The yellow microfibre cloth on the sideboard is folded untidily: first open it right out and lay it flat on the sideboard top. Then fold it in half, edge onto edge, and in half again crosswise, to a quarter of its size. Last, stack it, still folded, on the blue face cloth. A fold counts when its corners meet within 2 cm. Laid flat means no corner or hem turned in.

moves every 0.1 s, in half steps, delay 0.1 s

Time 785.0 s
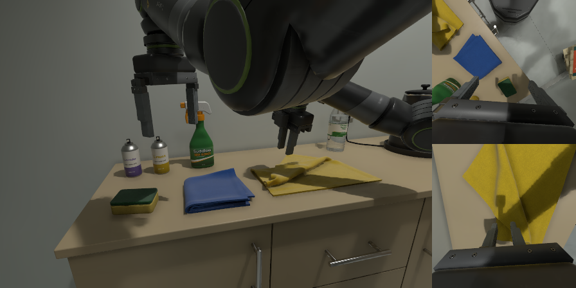C517 R552554405495598518539519410028e618524367 L478523352500600500444500417110e512495292

R546510576486486495500
R545512575488486496500
R544512572488486496500
R542512568488488496500
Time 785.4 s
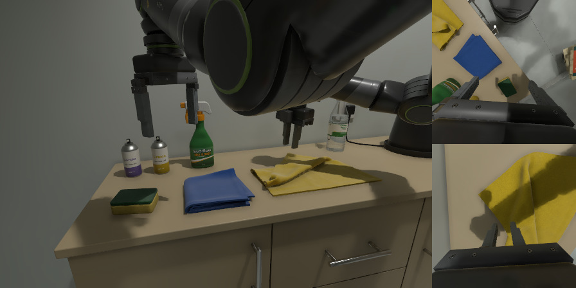C517 R562556423497600507549508413028e624513380 L478523352500600500444500417110e512495292

R536512559491490496500
R529508541495492496500
R518502526497494498500
R509500509
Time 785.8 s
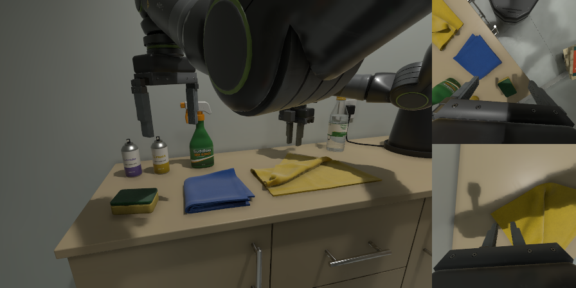C517 R569559435500600500555500417028e623508385 L478523352500600500444500417110e512495292

hold
R501498496
hold
R500504497
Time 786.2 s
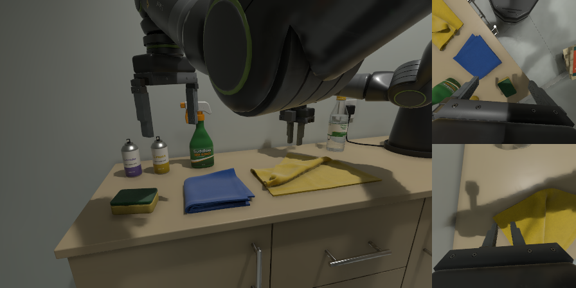C517 R570559436500600500556500417028e623508385 L478523352500600500444500417110e512495292

R497522500
R496536502
R497538500502498501500
R498536499
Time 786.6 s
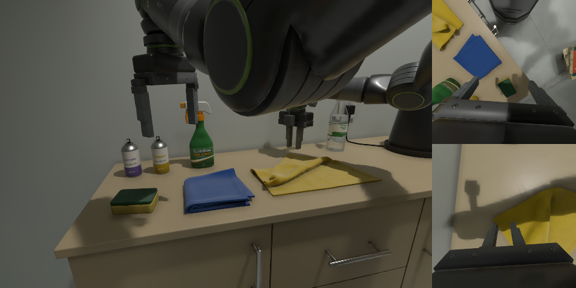C517 R569565436500600500556500417028e620510383 L478523352500600500444500417110e512495292

R501530498
R501520498
R500510497
hold
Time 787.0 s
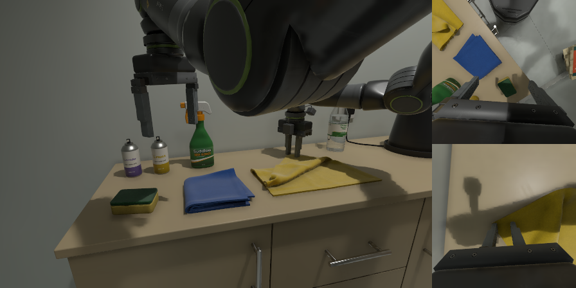C517 R569571437500600500557500418028e618512382 L478523352500600500444500417110e512495292

hold
hold
R500502497500500500497
hold
hold
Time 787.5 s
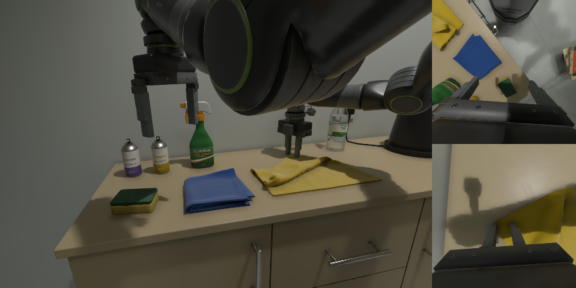C517 R569571437500600500557500418028e618512382 L478523352500600500444500417110e512494292

R502500497500500500497
hold
R502502497500502500497
hold
